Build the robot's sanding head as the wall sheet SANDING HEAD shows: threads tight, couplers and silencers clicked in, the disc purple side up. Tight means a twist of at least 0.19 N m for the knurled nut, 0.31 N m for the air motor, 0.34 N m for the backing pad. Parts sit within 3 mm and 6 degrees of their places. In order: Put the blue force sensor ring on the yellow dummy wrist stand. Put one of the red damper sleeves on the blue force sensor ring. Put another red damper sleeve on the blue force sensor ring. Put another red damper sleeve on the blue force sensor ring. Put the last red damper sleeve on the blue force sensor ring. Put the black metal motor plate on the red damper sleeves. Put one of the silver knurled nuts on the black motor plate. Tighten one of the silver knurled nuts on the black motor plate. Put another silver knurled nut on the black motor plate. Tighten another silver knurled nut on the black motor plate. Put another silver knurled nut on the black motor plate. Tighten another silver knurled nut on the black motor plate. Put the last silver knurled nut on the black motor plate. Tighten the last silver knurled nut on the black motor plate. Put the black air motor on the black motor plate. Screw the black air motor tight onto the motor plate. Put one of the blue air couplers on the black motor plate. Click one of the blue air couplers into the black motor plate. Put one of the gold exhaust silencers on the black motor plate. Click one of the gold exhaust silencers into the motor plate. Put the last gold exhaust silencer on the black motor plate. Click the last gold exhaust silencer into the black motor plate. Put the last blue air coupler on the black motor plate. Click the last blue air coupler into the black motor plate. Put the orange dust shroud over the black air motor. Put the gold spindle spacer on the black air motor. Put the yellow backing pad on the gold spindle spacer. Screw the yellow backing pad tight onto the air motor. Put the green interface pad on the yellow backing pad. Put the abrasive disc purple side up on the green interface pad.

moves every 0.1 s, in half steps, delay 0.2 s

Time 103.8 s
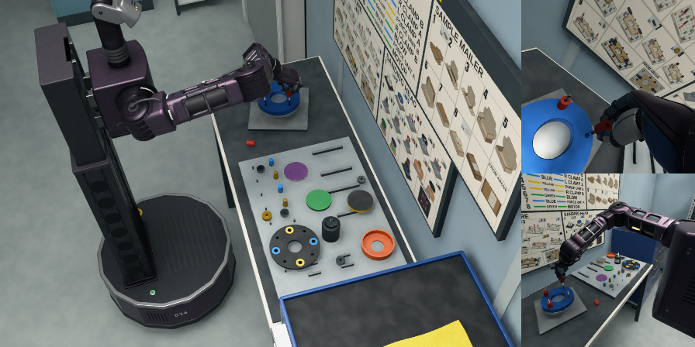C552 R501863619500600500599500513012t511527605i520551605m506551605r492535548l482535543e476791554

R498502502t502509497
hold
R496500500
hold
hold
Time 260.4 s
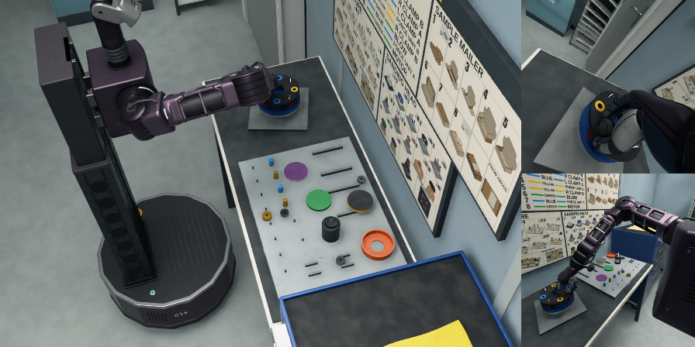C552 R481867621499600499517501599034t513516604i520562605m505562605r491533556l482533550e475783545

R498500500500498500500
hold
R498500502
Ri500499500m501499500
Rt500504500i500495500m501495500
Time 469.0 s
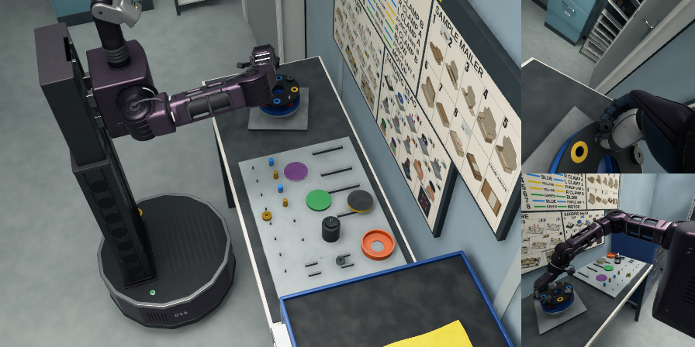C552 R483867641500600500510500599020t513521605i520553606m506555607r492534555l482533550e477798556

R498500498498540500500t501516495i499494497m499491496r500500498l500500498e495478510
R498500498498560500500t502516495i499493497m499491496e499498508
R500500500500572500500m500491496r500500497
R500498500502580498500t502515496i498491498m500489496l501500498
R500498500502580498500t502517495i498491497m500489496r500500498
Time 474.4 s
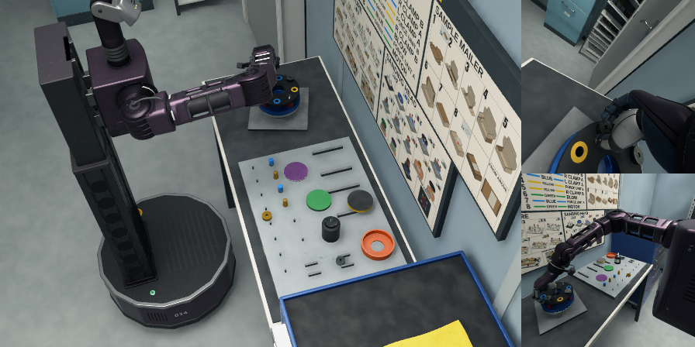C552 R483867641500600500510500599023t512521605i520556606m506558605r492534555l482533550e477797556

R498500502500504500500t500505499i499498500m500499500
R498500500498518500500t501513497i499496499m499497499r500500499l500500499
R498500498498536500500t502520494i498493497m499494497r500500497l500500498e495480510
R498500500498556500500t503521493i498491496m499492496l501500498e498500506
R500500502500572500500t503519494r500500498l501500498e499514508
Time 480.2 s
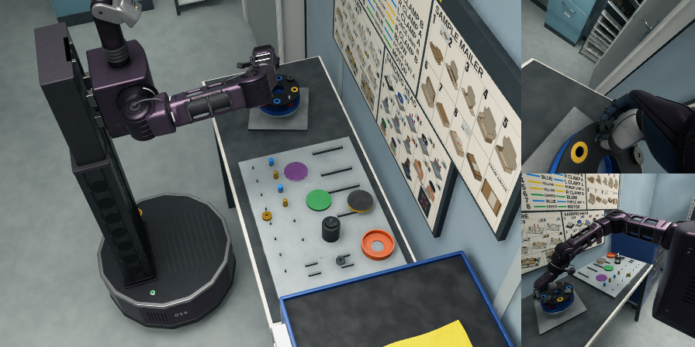C552 R483867641500600500510500599020t513521605i521553606m506555606r492534555l482533550e477798556

Rt501514496m500493497r500500497
R498500500498508500500t501513497i499494498
R500502500498524500500r500500498l501500498
R498504500498542500500r500500498e495480512
R498502500500560500500r500500498l500500498e499500508
R500502500500574500500t501513496m499492497r500500498l500500498
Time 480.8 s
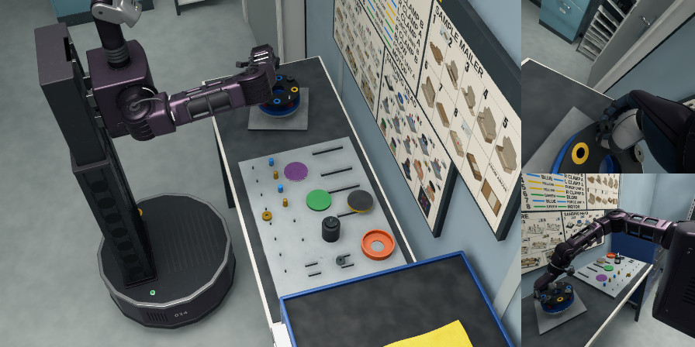C552 R483867641499600499521501598018t513522604i520552606m506554605r492534552l483533547e476795558

R500502500500580498500t502515496i498492497m499491497r500500498
R500502500500580498500t503516495i498491497m500490497r500500498l500500498
R500502500500580498500m500491497
R500502498500580500500r499501499l500501499
R500502498500580500500l500501499
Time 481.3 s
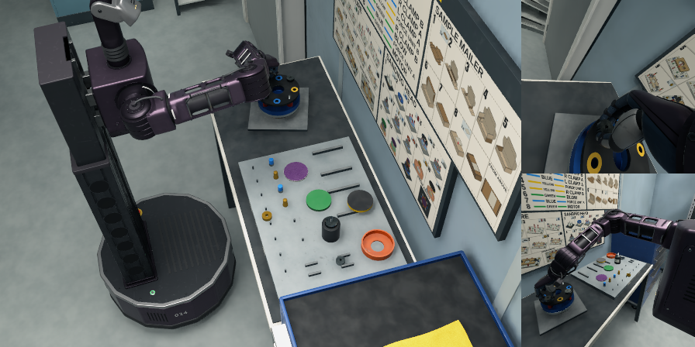C552 R483867641499600500575500566018t513523604i520552605m505554605r492534549l482533544e475798564

R498502498498580500500e479522554
R498502498498580500500t501516495r500501499l500501499e468494566
R498502498498580500500e456460577
R498500496498580500500e443446582
R498500496498570500500e446460572
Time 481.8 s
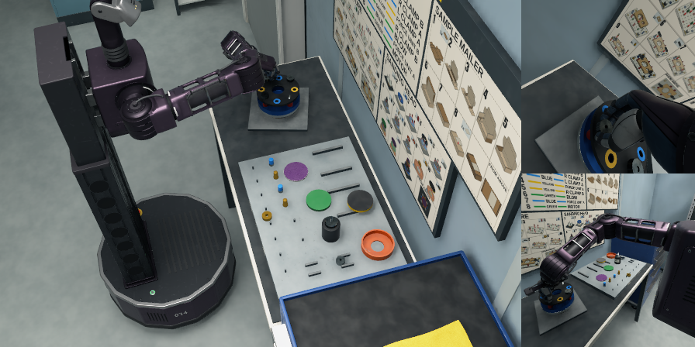C552 R483867641499600501600500502017t513523604i520552605m505553605r491535548l482535543e468797579

R498500496500556500500e456478553
R498500496500536500500e469488534
hold
hold
hold
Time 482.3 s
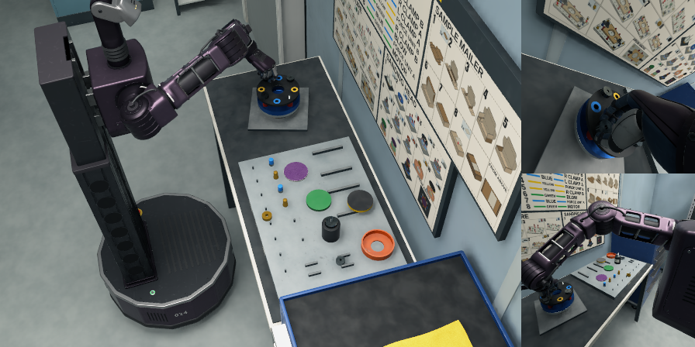C552 R483867640500600501589500455017t514523604i520552605m505553605r492535547l482535543e459791591

Rt499513497i499493498m500495498r500501500
Rt500504499i500498499m500498499
Rt500499500i500501500m500501500r500499500
Rt500497500i499503500m500503500r500499500
Rt500496500i500505500m500505500
Rt499493500i500510500m500508500r500500503l500500502
R498500500500500500500t499495500i500508500r500499503l500499503
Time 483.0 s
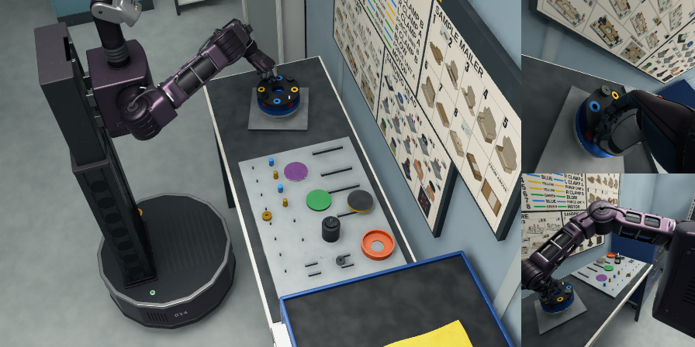C552 R483867640500600500589500454023t514519604i520555606m505555605r492535547l482535543e459791591

Rt499499500r500499506l500498505
R498498502500498500500i499501500l500499503
R498498502500482500500l500500502e513500487
R498498500500462500500i500499500r500500502l501500503e529504468
R498500500500438500500e545514445
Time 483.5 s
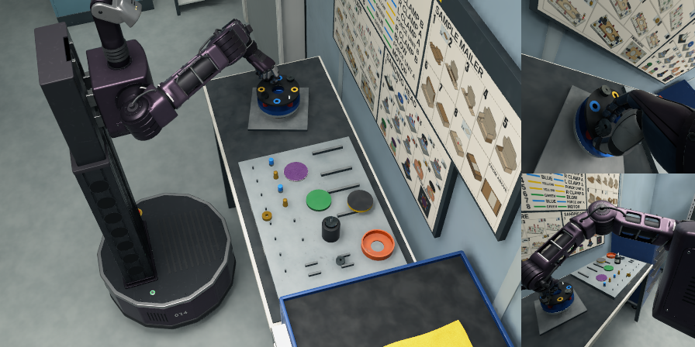C552 R483867640500600500590500456035t513516604i520563606m505562605r492534554l482533547e459791591

R498502502500420500500e554528426
R498500502500410500500e557542412
R498500502502408500500e552540410
R498498500502408500500e539520419
R498498500500408500500
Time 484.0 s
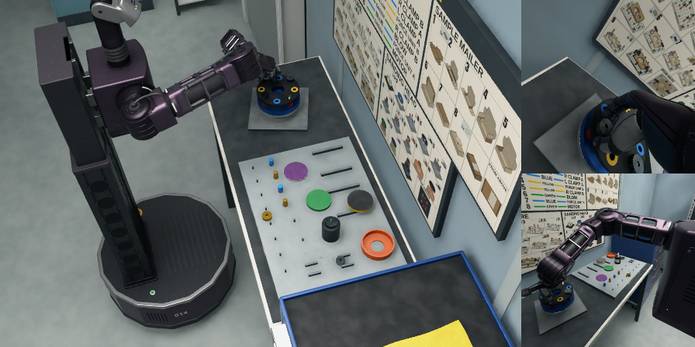C552 R483867641500600500597500524034t513516604i520562606m505562605r492534555l482533550e472798573

R498502500500408500500
R498500502500408502500
R496500500500412502500
R498500500500416502500
R498498502502428500500
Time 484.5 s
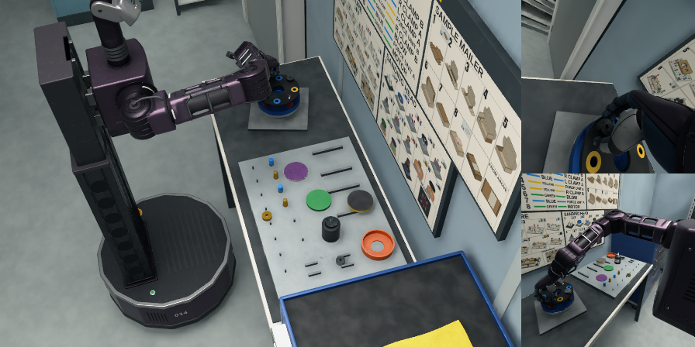C552 R483867641500600499556501583034t513516604i520562606m505562605r492534555l482533550e476797560

R500496504504444500500
R500498502502466500500
hold
R498498502500496500500
hold
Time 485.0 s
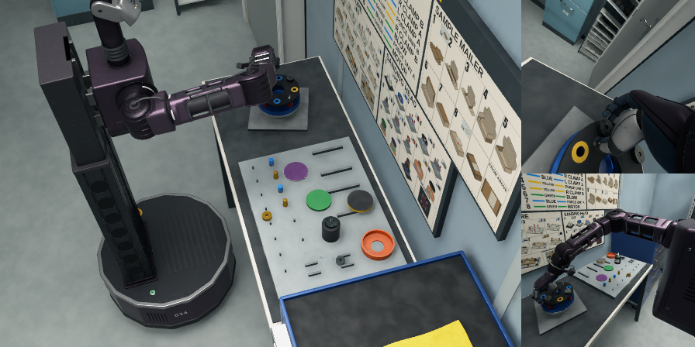C552 R483867641500600500510500599034t513516604i520562606m505562605r492534555l482533550e477797557

hold
hold
Rt500505500i500494500m500495500
hold
Ri500494500m500495500
Rt500504500i500494500m500495500
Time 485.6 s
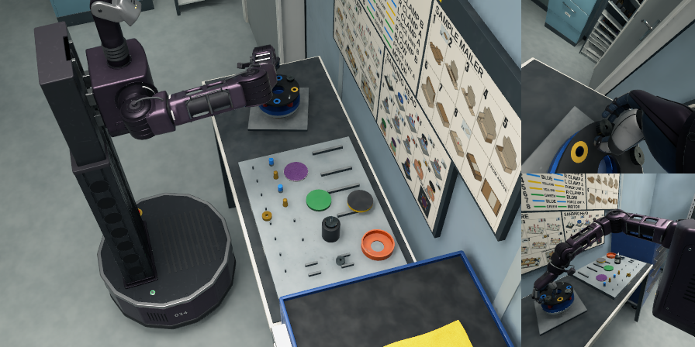C552 R483867641500600500510500600027t513519604i520558606m505559605r492534555l482533550e477798557

Ri500494500m500495500
Rt500499500i500494500m500495500
Rt500502499i499498499m500499499
Rt501510498i499496498m500497498r500500499l500500499
Rt501518495i499493497m500494497r500500497l500500498
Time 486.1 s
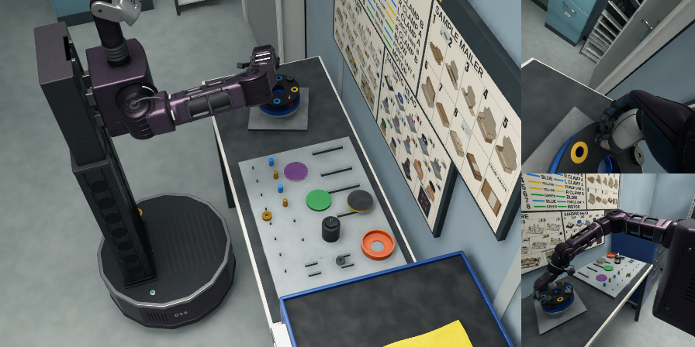C552 R483867641500600500510500600020t513520604i520552606m505554605r492534555l482533550e477798557

Rt501519495i499491497m500492497
R498500500500506500500l500500498
R498500500500520500500i498491497r500500498l501500498
R498500500498538500500m500491497r500500498e498490506
R498500500498558500500t502517495r500500498l500500498e498500506
R498500500500572500500e499512512
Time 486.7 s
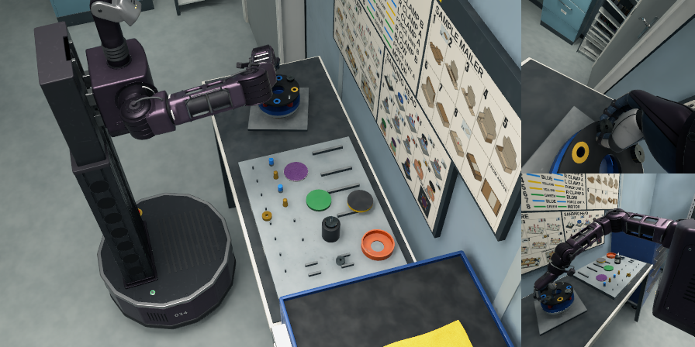C552 R483867641499600500519500598018t512523604i521552605m505555605r492534552l483533547e476796557

R500500500502580498500t504516495r500500498l500500498e496512522
R500500500500582500500
R498498500500580500500
R498500500500580500500r500501499l500501499
R498500500500580498500
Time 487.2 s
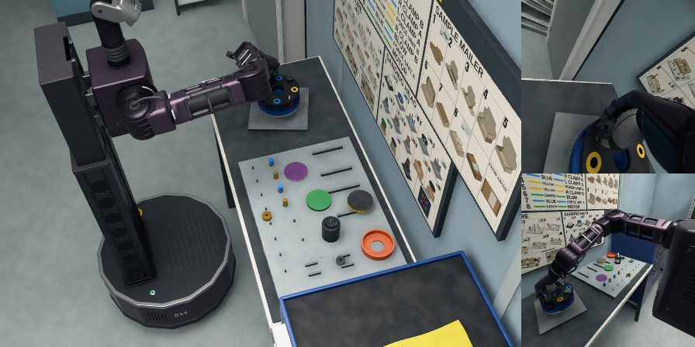C552 R483867641499600500574501568018t513523604i520552605m506554605r492533549l482533545e475798563

R498500498500580500500e482524551
R498500498498578500500e473500560
R498500498498578500500t502517495i498490497r499501499l500501499e458464575
R498500498498578500500e445446582
R498500498500572500500e444458574
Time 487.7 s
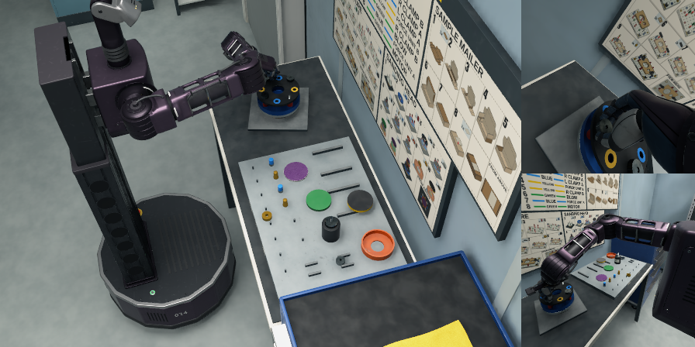C552 R483867641499600501599501512018t513523604i521552605m506554605r492534548l482534544e471800574

R498500498500558500500e453474556
R498500498500540500500e467486539
R498500498500520500500
hold
hold
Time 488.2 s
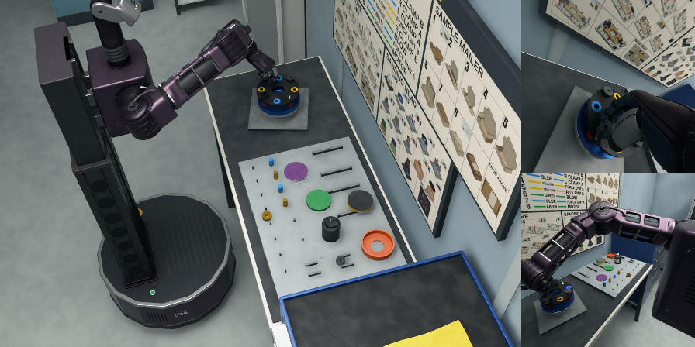C552 R483867640500600501589501455017t514523604i521552606m506554605r491535547l482535543e459791591

Rt501511497i499494498m499495498r500501500
Rt500502500i500499500m500499500r500501500
Rt500498500i500502500m500502500r500499500
Rt500496500i500504500m501504500r500499500
Rt500493500i500510500m500508500r500499501l500499501
Rt499493500i499510499m500507500r500500502l500500502
R498498500t499497500i499506500r500499505l500499503
